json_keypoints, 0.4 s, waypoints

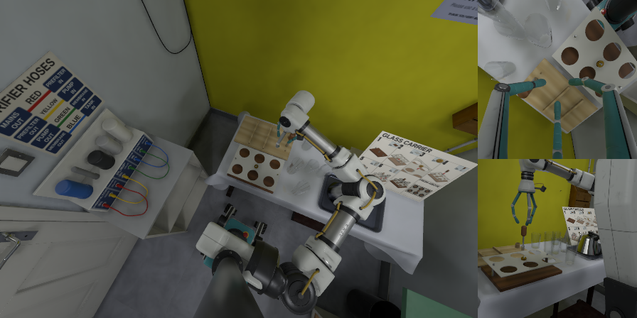R 602 21 197, 0 0 -100, -34 94 0, 56, tips 0 -34 199, 30 17 199, -30 18 199. Base. Camera 135 22 994, 31 18 -93, 48 -88 0
{"arm": {"points": [602.2, 21.5, 317.5, 614.7, -14.4, 197.5, 588.9, 57.0, 197.5], "thumb": [0.0, -34.3, 199.4], "index": [29.9, 16.9, 199.5], "middle": [-29.7, 17.5, 199.4]}, "base": [0.0, 0.0, 0.000]}

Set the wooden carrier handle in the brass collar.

{"arm": {"points": [693.4, -17.8, 310.8, 720.5, -46.1, 191.1, 668.7, 9.9, 190.5], "thumb": [0.0, -34.2, 199.4], "index": [29.4, 16.7, 199.4], "middle": [-29.4, 17.4, 199.4]}, "base": [0.1, 0.2, 0.000]}
